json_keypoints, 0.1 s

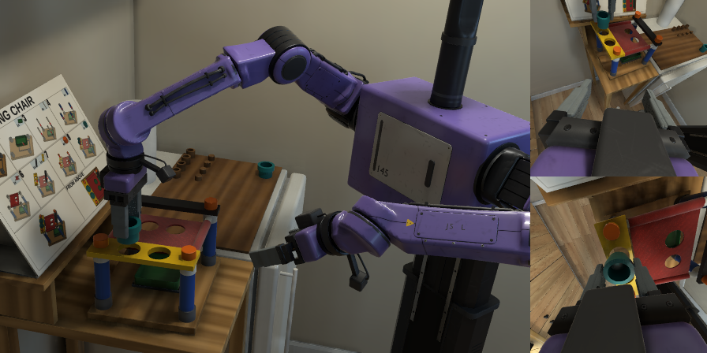R 632 -238 1080, 0 0 -100, -72 -69 0, 52. L 474 46 1139, 20 -79 -57, -97 -24 0, 94. Base. Camera 1059 785 1735, -53 -72 -44, -82 56 7
{"right": {"points": [632.0, -237.3, 1200.1, 657.5, -212.8, 1079.9, 605.9, -262.4, 1080.2]}, "left": {"points": [450.5, 140.9, 1208.3, 418.8, 31.9, 1139.4, 529.4, 59.3, 1139.3]}, "base": [0.0, 0.0, 0.000]}

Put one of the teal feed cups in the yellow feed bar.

{"right": {"points": [632.5, -236.8, 1186.5, 654.8, -215.7, 1066.4, 610.5, -258.3, 1066.5]}, "left": {"points": [450.4, 140.8, 1208.4, 418.6, 31.8, 1139.5, 529.3, 59.2, 1139.4]}, "base": [0.0, 0.1, 0.000]}
